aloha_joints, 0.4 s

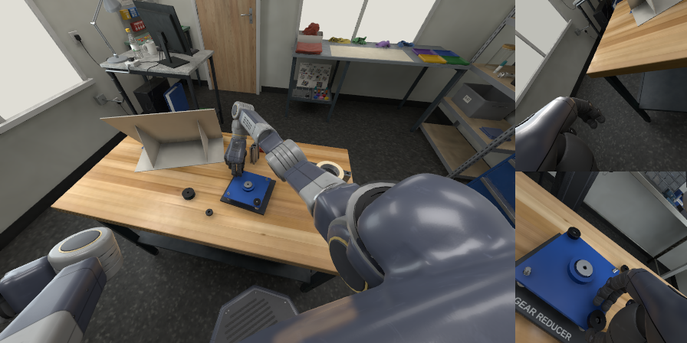R joints 11 71 -27 15 51 -112 -135, 564 -219 866, 0 0 -100, -69 72 0, 31, tips 15 24 124, 24 69 125, 6 70 125, -10 40 66, -21 39 59. L joints 3 63 77 101 -26 -107 -85, 410 471 944, 0 0 -100, -100 -1 0, 73, tips 15 -3 125, 24 -91 126, 6 -91 126, -10 -40 66, -21 -39 60. Torso joints 580. Base. Head -30 50. Camera 102 -38 1438, 56 -32 -76, -50 -87 0
[0.050, 1.097, 1.347, 1.760, -0.451, -1.864, -1.485, 0.76, 0.015, -0.003, 0.125, 0.024, -0.091, 0.126, 0.006, -0.091, 0.126, -0.010, -0.040, 0.066, -0.021, -0.039, 0.060, 0.198, 1.243, -0.470, 0.254, 0.886, -1.950, -2.358, 0.32, 0.015, 0.024, 0.124, 0.024, 0.069, 0.125, 0.006, 0.070, 0.125, -0.010, 0.040, 0.066, -0.021, 0.039, 0.059, 0.580, 0.000, 0.000, 0.000, -0.518, 0.866]

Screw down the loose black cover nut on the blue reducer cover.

[0.050, 1.097, 1.347, 1.760, -0.451, -1.863, -1.485, 0.76, 0.015, -0.002, 0.125, 0.024, -0.091, 0.126, 0.006, -0.091, 0.126, -0.010, -0.041, 0.066, -0.021, -0.039, 0.060, 0.198, 1.242, -0.470, 0.254, 0.887, -1.950, -2.357, 0.24, 0.015, 0.024, 0.125, 0.024, 0.061, 0.125, 0.006, 0.061, 0.125, -0.010, 0.040, 0.066, -0.021, 0.039, 0.059, 0.580, 0.000, 0.000, 0.000, -0.518, 0.866]
